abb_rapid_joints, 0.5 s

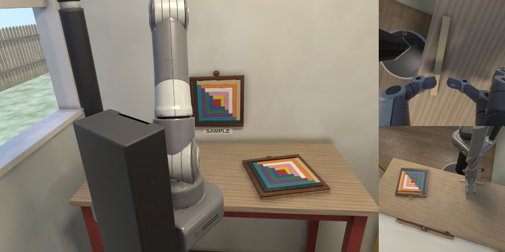R joints -37 19 13 146 17 12 -22, 241 273 903, -5 15 -99, 65 75 9, 21, tips 0 -23 158, 30 122 160, 0 21 161, -30 125 157. Torso joints 806. Base. Camera -383 -481 1573, 66 63 -40, 67 -74 -6
MoveAbsJ [-37.4,18.9,13.1,146.5,16.6,12.2,-22.0], vmax, fine, tool0;
g_MoveTo 20.9;
Set_thumb [0.0,-23.5,158.0];
Set_index [30.3,121.6,159.8];
Set_middle [0.0,20.8,160.5];
Set_ring [-30.3,124.6,156.8];
Set_torso [805.6];
Set_base [0.0,0.0,0.0];

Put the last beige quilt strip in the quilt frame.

MoveAbsJ [-47.0,22.0,11.8,146.8,22.8,6.0,-10.4], vmax, fine, tool0;
g_MoveTo 21.3;
Set_thumb [0.0,-23.7,158.0];
Set_index [30.3,125.2,156.4];
Set_middle [0.0,20.1,160.5];
Set_ring [-30.3,125.5,156.3];
